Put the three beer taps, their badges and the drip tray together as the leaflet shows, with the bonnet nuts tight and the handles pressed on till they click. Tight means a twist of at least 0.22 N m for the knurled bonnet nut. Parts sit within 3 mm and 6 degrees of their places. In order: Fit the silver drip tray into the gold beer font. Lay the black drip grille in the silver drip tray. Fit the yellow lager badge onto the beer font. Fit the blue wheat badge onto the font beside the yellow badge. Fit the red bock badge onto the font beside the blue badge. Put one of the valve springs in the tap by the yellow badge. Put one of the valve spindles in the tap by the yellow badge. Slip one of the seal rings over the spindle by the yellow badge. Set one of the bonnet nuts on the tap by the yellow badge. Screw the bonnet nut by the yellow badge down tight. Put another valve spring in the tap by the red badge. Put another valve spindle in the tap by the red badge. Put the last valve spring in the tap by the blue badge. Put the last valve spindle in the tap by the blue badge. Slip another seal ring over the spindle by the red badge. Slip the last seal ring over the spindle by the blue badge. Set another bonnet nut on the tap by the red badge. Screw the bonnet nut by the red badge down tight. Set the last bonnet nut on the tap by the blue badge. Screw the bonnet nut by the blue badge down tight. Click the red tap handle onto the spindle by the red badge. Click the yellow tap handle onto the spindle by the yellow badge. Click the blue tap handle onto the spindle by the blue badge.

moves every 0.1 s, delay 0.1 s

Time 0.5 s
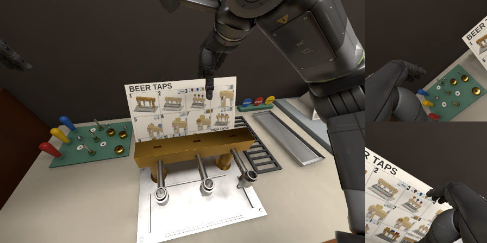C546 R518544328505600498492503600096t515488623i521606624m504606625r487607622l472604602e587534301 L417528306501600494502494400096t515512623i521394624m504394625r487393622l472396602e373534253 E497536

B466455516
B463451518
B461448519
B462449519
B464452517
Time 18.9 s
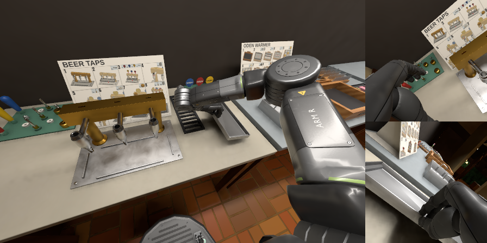C547 R546605364539591511584460536000t516542623i521555627m503554625r487554621l473550610e571535319 L400527284502600495526495404096t515512623i521394624m504394625r487393622l472396602e371534221 E483538

Rt502532483m502489494 B483500500
B483500501
B483500501
B484500500
B484500500
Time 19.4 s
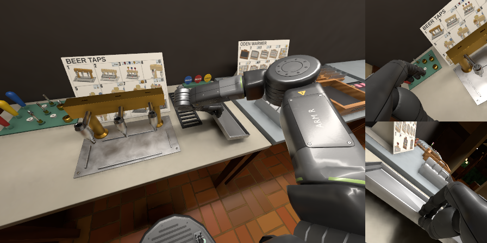C547 R546605364539591511584460536000t516542623i522554627m505554625r487554621l473550610e571535319 L400527284502600495526495404096t515512623i521394624m504394625r487393622l472396602e371534221 E483538

B484500500
B484500500
B485500500
B486500500
B487500500
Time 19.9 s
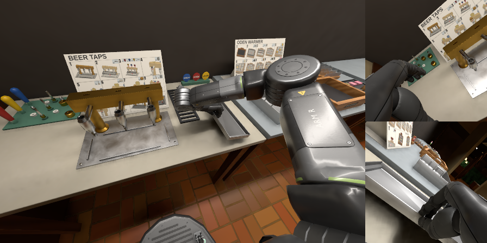C547 R546605364539591511584460536000t516542623i522554627m505554625r487554621l473550610e571535319 L400527284502600495526495404096t515512623i521394624m504394625r487393622l472396602e371534221 E483538

B487500500
B489500500
B490500500
B492500500
B493500500
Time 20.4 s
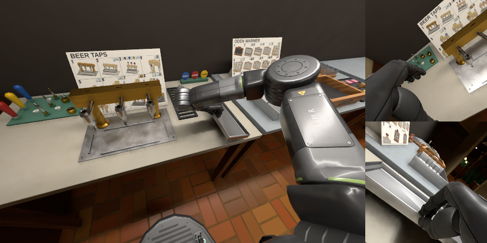C547 R546605364539591511584460536000t516542623i522554627m505554625r487554621l473550610e570535319 L400527284502600495526495404096t515512623i521394624m504394625r487393622l472396602e371534221 E483538

B494500500
B495500500
hold
hold
hold
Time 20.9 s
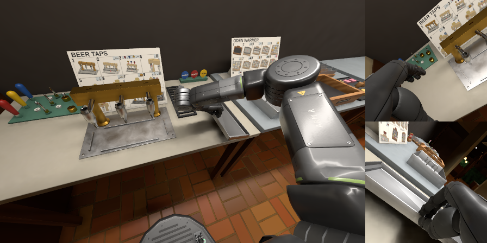C547 R546605364539591511584460536000t516542623i522554627m505554625r487554621l473550610e570535320 L400527284502600495526495404096t515512623i521394624m504394625r487393622l472396602e371534221 E483538

R501498498500498499500
R501497495500495499500
R501496493501492499500
R501496492501489499500
R500497491501487499500
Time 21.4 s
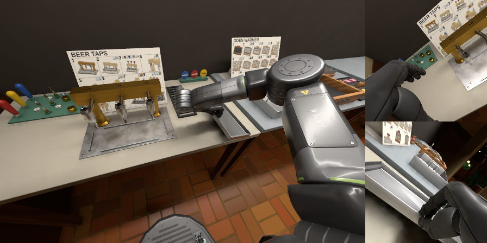C547 R546605363539591513581459541000t516542623i522554627m505554625r487554621l473550610e572534319 L400527284502600495526495404096t515512623i521394624m504394625r487393622l472396602e371534221 E483538

R498497490500486500500t502531483i497469483m499489493
R497497489500486499500
R496496489501486499500
R496497489501486499500
R495497489501486500500
